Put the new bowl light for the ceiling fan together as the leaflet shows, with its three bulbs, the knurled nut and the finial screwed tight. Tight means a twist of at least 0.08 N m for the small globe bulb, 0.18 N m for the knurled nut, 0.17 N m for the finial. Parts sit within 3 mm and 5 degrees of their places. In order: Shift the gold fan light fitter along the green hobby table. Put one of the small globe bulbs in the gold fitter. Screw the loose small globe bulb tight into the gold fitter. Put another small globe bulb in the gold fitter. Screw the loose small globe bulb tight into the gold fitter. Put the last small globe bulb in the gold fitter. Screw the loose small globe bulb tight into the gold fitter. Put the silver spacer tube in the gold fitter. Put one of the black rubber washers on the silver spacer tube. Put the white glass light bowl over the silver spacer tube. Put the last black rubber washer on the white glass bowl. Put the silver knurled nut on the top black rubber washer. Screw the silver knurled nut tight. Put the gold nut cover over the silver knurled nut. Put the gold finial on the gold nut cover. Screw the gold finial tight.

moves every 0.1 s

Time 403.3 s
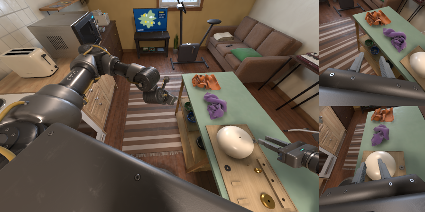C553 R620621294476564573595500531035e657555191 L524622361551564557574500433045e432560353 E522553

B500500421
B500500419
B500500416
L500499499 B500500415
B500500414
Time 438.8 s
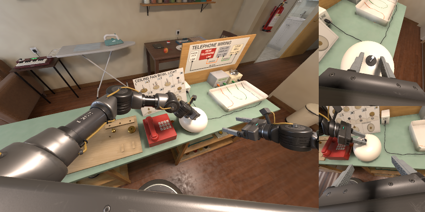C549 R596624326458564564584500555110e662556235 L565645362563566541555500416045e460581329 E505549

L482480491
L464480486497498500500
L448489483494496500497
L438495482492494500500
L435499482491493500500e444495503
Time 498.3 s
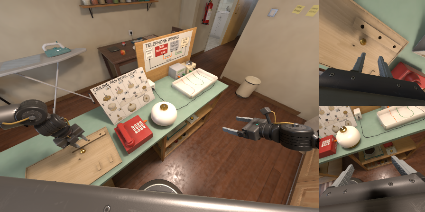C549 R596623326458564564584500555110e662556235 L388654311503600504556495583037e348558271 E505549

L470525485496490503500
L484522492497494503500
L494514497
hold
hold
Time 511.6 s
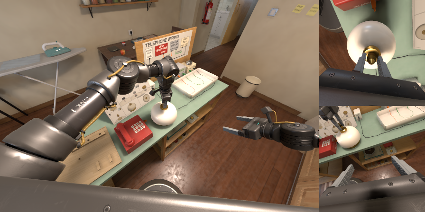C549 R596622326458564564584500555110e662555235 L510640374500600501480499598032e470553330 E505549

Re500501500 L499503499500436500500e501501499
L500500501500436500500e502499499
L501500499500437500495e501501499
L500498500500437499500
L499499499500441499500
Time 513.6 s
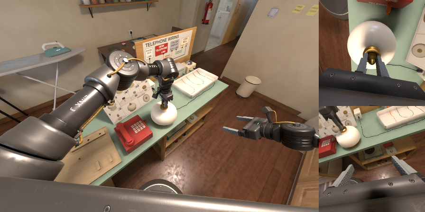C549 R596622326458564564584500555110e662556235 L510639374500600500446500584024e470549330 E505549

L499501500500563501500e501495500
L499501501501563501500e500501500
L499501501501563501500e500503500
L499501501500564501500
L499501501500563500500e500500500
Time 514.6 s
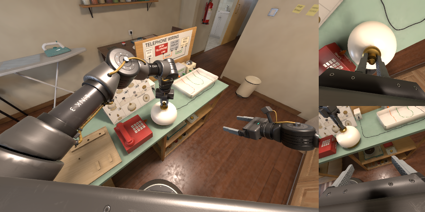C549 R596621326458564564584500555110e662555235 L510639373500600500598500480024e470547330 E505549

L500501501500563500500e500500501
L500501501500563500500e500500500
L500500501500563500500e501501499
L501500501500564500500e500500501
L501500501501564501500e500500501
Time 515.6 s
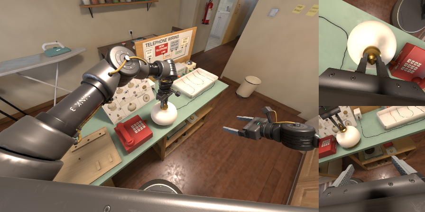C549 R596622326458564564584500555110e662556235 L510640374500600500428501430026e471545330 E505549

hold
L500500500500503500500
hold
L498500500
hold
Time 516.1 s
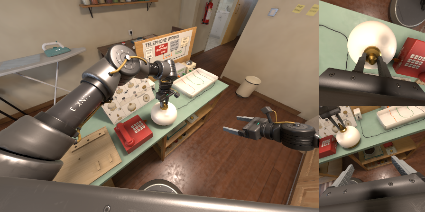C549 R596622326458564564584500555110e662556235 L510640374500600501424500435032e471544329 E505549

hold
hold
L500500500500475500500
L500500500500450500500
L499500500500437500500
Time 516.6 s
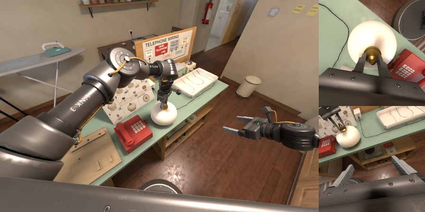C549 R596622326458564564584500555110e662556235 L510640373500600500459500409032e470546330 E505549

L500500500500436500500
L500500500500438500500
L500500499500437499500
L499500500500436500500
L499500500500436500500e501504500
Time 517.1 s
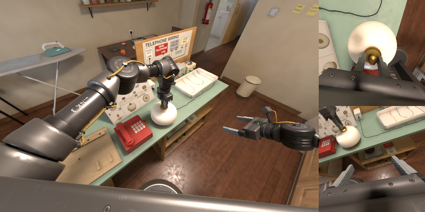C549 R596622326458564564584500555110e662556235 L510640374500600500554500416032e470553330 E505549

L500500499500437500500
L500499500501437500500e499499501
L500500500500436500500e499499500
Re500499501 L499500500500437500500e499497500
L499500499500437499500e498499501
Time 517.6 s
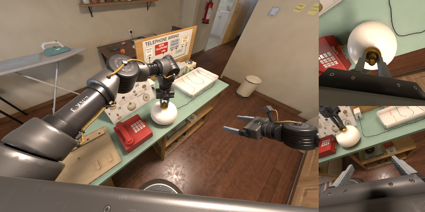C549 R596621326458565564584501555110e662555234 L510638373500600500599500510032e470552330 E505549

Re500493503 L500498501501436499500e499498500
L499502500500436500500e502502499
L500501499500437500500e501500499
L500498500500436500500e501497500
L500499500500436499500
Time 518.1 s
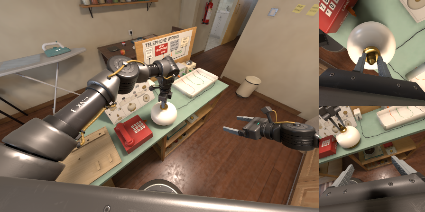C549 R596622326458564564584500555110e662556235 L510639373500600501534499594032e470553330 E505549

L500501500500436499500e501503499
L499501500500437499500e498500499
L499500500500437500500e501498499
L500499499500437499500e498500501
L500499499500437499500e499500501
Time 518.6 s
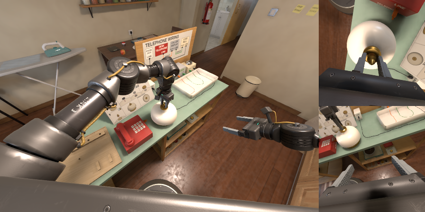C549 R596622326458564564584500555110e662556235 L510640373500600501431499572032e470554330 E505549

Re500501500 L499500500500437499495e499500501
L499501500500437500500
L500500500500441500500
L501499500500460500495
hold
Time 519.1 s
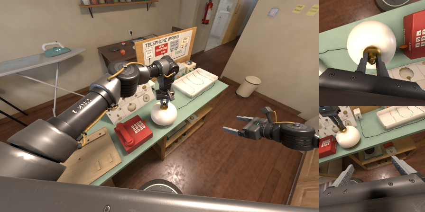C549 R596622326458564564584500555110e662556235 L510640374499600501402500480024e471556330 E505549

L500501500500498499495
hold
hold
hold
hold
L500501500500525500500e498494500
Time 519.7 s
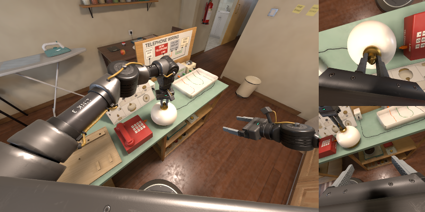C549 R596622326458564564584500555110e662556235 L510640374500600501402500481024e470556330 E505549

L500501500500550501500
L500501500500564501500
L500501500500564501500e501486500
L499501500500563501500
L499501500500563501500
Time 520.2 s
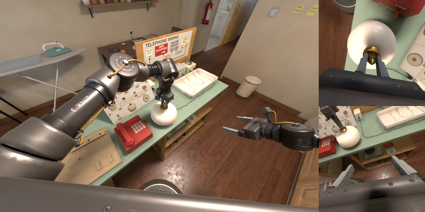C549 R596622326458564564584500555110e662556235 L510640374501600501437500578024e470550330 E505549

L499501500500563501500e502493499
L499501500500563501500e502496499
L499501500501564501500e500501499
L499501501501563501500
L499501501501563501500e500501500
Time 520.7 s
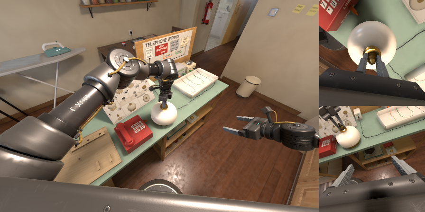C549 R596622326458564564584500555110e662556235 L510640373500600500542500591024e470547330 E505549

L499501501500564501500e501501501
L499501501500564500500e499502500
L499501501500564500500e500500499
L499501502500563500500e500501501
L499501502501563500500e499501499
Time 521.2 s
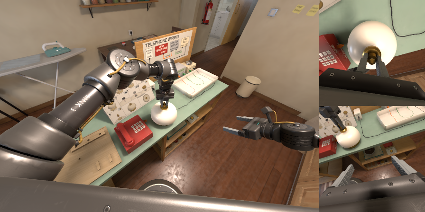C549 R596622326458564564584500555110e662556235 L510640373500600500600500502024e470548330 E505549

L500501502501563500500e499501500
L500501502501563501500e501499500
L500501502500564501500e502501501
L501501502500563501500e502501501
Re500499500 L501501501500564500500e500501500
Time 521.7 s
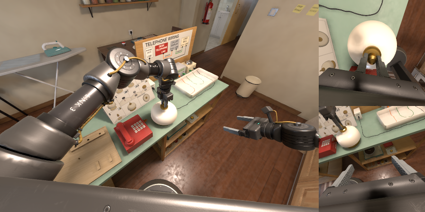C549 R596621326458564564584500555110e662556235 L510639373500600500547500412024e470547330 E505549

L501501501500564500500e501500500
L501501501500564500500e501501500
L501501501500563500500e501499500
L501501501500563500500e500498501
L501501500500560500515
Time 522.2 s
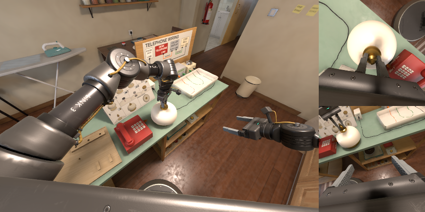C549 R596622326458564564584500555110e662556235 L510640374500600500442500419024e470547330 E505549

L501500500500538500508
L501500500500516500500
L500499500500503500495
hold
hold
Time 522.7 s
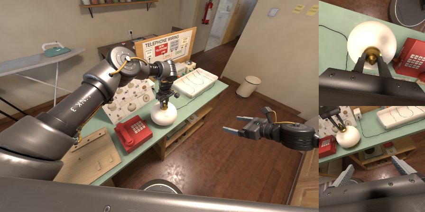C549 R596622326458564564584500555110e662556235 L510640373500600500424500435034e471545329 E505549

hold
hold
hold
L500500500501475500500
L500500500501450500503
L499501500500438499500
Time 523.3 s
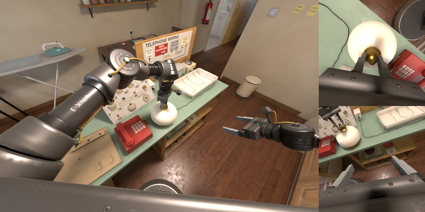C549 R596622326458564564584500555110e662556235 L510640373500600501459501409037e470547330 E505549

L499501500500437499500
L499500500500437499495
L500500500500437500500
L500500500500437500500e504509500
L500500499500437500500e502504499
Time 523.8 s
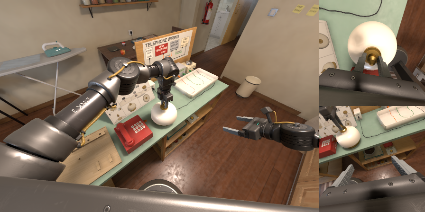C549 R596622326458564564584500555110e662556235 L510640373500600501563501422032e470554330 E505549

L499500500500437499500e498499501
Re500499501 L500500500500437499500e500499500
L500500500500436499500e500500501
L500500499500437500500e501501499
L500498500500436500500e501500499
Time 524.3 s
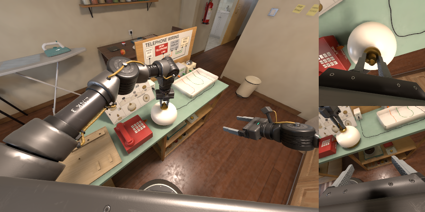C549 R596622326458564564584500555110e662556235 L510640373500600501598500522032e470554330 E505549

L500500500500436500500e502500499
Re500500501 L499501500500437499500e499500501
L499500500500437499500e498500500
L499499500500436499500e499499501
L500501499500436500500e502501499
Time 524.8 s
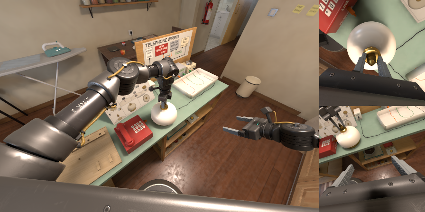C549 R596622326458564564584500555110e662556235 L510640373500600501524499597032e470554330 E505549

R500500500 L500499500500436500500e502498500
L500500499500436499500e499499501
Re500498501 L500499500500437499500e499500500
L499501500500437499500e499502501
L499501500500438500500e502501500
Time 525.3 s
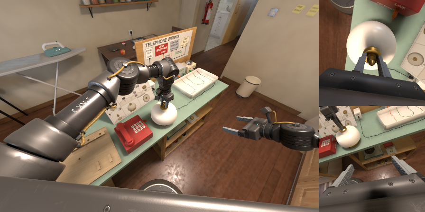C549 R596622326458564564584500555110e662556235 L510640373500600501423499564032e470554330 E505549

L500498500500437500495
L501499499500437499500e500505500
L500501499500440499500
L499500501500461499495
L499501500500483500495
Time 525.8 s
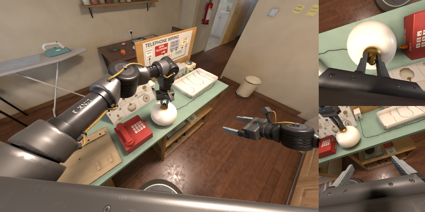C549 R596622326458564564584500555110e662556235 L510641373500600501402500482025e471557330 E505549

L500499500500498500495
hold
L500499500500501500495
hold
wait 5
L500499500500524500500
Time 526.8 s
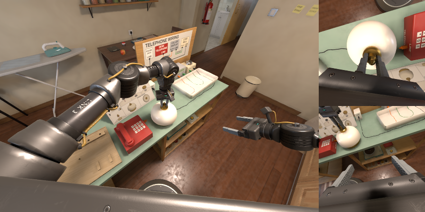C549 R596622326458564564584500555110e662556235 L510641373500600501402500480024e471557330 E505549

L500499500500549500500
L500499500500562500500e498486502
L500499500500564501500
L500499500500564501500
L500499500500563501500
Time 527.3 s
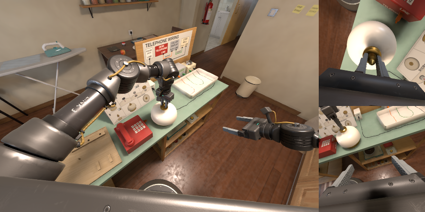C549 R596622326458564564584500555110e662556235 L510641373500600500429500571024e470551330 E505549

L500499501501563501500
L500499501501564501500e500492501
L499499501501564501500e500497499
L499499501500563501500e501500501
L500499501500563500500e500499501
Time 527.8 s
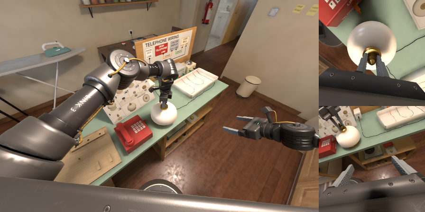C549 R596622326458564564584500555110e662556235 L510640373500600500531500595024e470548330 E505549

L500499501500564500500e501498500
L500499501501564500500e499499499
Re500499500 L500499501501563500500e498500499
L500499501501563501500e501500499
L500499501501563501500e501498500
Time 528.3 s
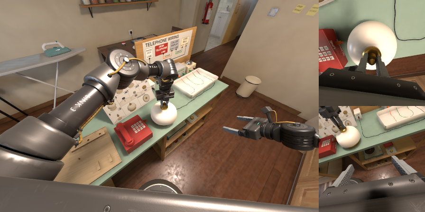C549 R596622326458564564584500555110e662556235 L510640373500600500599500514024e470548330 E505549

L500499501500564500500e500500501
L500499501500563500500e500501499
L500499501500564501500e501500501
L500499501501563500500e499499499
L500499501501563500500e499500499
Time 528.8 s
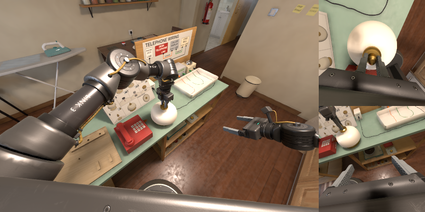C549 R596622326458564564584500555110e662556235 L510640373500600500565500424024e470547330 E505549

L500499501501563500500e501500500
Re500497501 L500499501500563501500e502500501
L500499501501564501500e502498498
L500499501501564501500
L500499501500560500514
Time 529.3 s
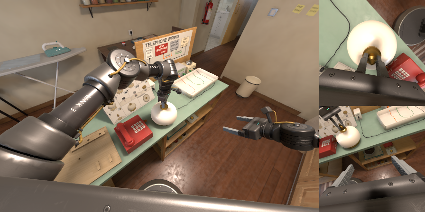C549 R596622326458564564584500555110e662556235 L510640373500600501451500413024e470547330 E505549

L500499501500539500508
L500498500500517500500
hold
L500500500
hold
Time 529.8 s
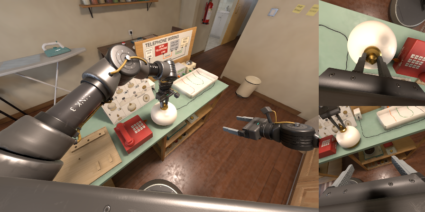C549 R596622326458564564584500555110e662556235 L510640374500600501424500435032e471544329 E505549

hold
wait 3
L500501499
hold
hold
hold
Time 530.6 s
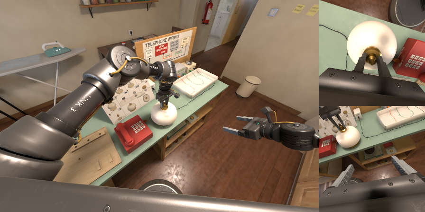C549 R596622326458564564584500555110e662556235 L510641373500600501424500435032e471545329 E505549

L499500500500476500500
L499500500500453500500
L499500500500440500500
L500500500500440500500
L500500500500440499500
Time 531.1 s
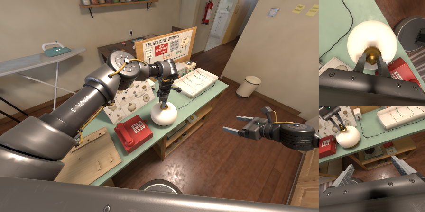C549 R596622326458564564584500555110e662556235 L510640374500600501487500401032e470549330 E505549

L500500499500439499500
L499500500500439500500
L499500500500440500500e501506500
L500500499500439500500e501502501
L500499500500440500500e501499500
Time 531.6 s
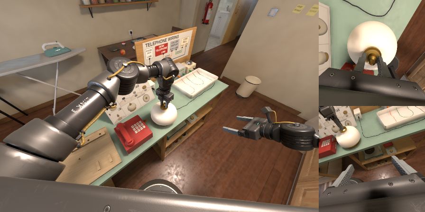C549 R596622326458564564584500555110e662556235 L510641373500600501580500440032e470554330 E505549

L500500500500440500500e502501499
L500500500500440500500e501500499
L500500500500440500500e500499500
Re500499500 L500500500500439499500e499500500
L499499500500439499500e498500501
